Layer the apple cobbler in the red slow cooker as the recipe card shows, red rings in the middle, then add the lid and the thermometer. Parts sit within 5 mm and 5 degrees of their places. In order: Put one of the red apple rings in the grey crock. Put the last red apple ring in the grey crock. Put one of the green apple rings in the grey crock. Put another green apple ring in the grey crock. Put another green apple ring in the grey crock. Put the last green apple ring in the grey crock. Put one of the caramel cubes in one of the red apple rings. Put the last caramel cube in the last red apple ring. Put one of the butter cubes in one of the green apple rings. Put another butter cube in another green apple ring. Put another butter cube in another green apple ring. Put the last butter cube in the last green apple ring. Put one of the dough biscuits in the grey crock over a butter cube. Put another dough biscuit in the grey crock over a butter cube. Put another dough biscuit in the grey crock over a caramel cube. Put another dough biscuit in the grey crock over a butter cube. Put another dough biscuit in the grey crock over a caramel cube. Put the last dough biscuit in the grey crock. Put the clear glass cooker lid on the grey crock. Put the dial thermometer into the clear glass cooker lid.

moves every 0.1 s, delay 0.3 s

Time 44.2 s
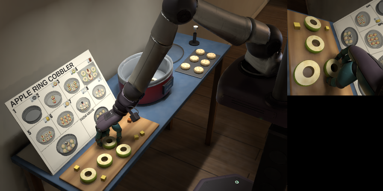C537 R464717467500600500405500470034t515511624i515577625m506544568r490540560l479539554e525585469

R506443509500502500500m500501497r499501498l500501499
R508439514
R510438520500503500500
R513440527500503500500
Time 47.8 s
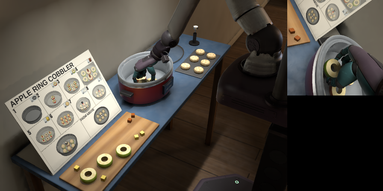C537 R497704546500600500400500497035t515511624i515577625m506545563r490542556l478541551e560571547

R502507502
R502507501
R502507501
R502507500
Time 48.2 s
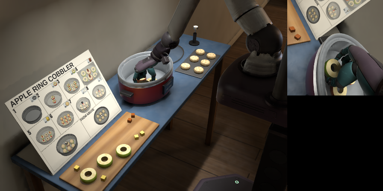C537 R498706547500600500400500497035t515511624i515577625m506545563r490542556l478541551e558573547

R501507499
R501507499
R501506499
R500505499
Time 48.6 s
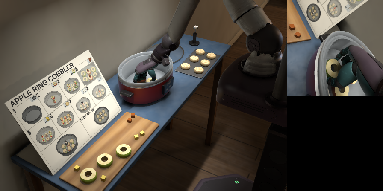C537 R498708547500600500400500497035t515511624i515577625m506545563r490542556l478541551e557574548

R500504499
R501504499
R501504500
R501503500
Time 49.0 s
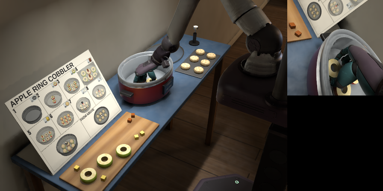C537 R498710547500600500400500497035t515511624i515577625m506545563r490542556l478541551e555576548

R501502500
R501499500
hold
hold
hold
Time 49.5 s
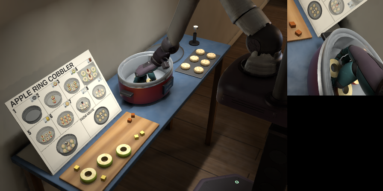C537 R498711547500600500400500497035t515511624i515577625m506545563r490542556l478541551e554576548

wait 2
Rt500509499i500493499r500501500
Rt500502500i500498500r500501500
Rt500498500i500501500r500499500
Rt500496500i500503500r500499500
Rt500494500i500508500m500500501r500499501l500500501
Rt500494500i500510500m500499505r500499502
Rt500498500i500507500m500500506r500499506l500498505
Rm500500506r500499504l500499503
